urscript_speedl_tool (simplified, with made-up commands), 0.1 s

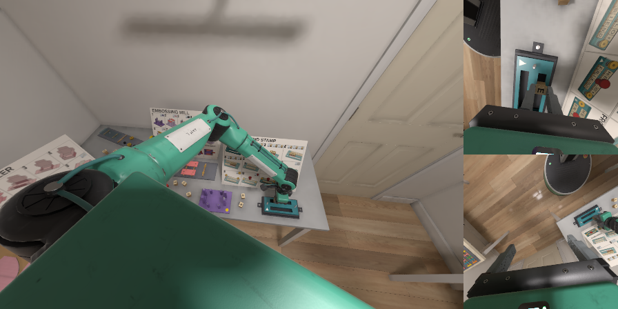R 528 328 36, 0 100 0, -88 0 48, 110. L 228 764 311, 0 100 0, 12 0 99, 23. Base. Head 29 52. Camera 821, 0 78 62, 100 0 0

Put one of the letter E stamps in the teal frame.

right: speedl(in_tool([0.003, 0.001, -0.001, 0.00, 0.00, 0.00]), a=5)
right: rq_move(0)
left: speedl(in_tool([-0.009, 0.001, 0.010, 0.00, 0.00, 0.00]), a=5)
left: rq_move(254)
set_base([0.000, 0.000, 0.00])
set_head([0.00, 0.00])
